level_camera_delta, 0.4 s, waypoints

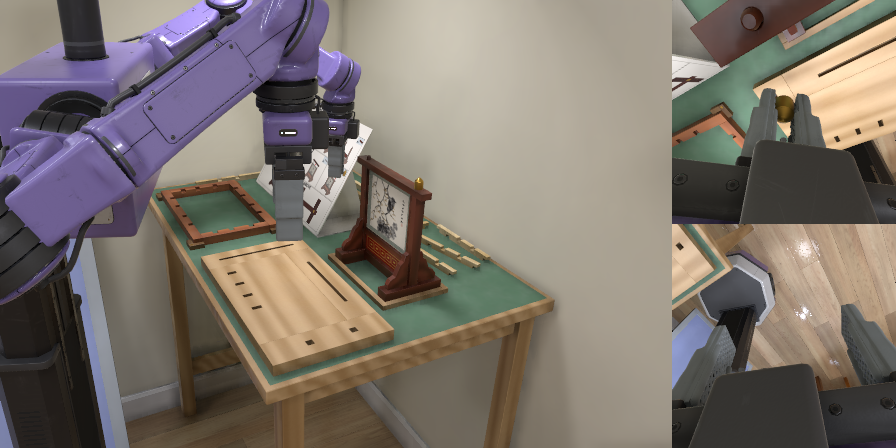R -50 284 638, 0 100 0, 13 0 -99, 94. L 12 455 1247, 0 100 0, -21 0 -98, 16. Base. Camera 653, 1 43 90, 100 -3 0

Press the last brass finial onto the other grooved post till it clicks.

R500500500 L563447513500500500484 B500500500
